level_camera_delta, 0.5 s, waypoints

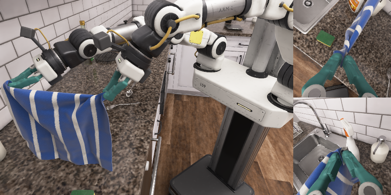R -315 231 395, -77 34 -53, -56 0 83, 2. L -83 231 359, -60 78 -17, -27 0 96, 3. Camera 557, 0 56 83, 100 0 0

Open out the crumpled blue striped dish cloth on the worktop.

R521661607536504443498 L521660604515504476502
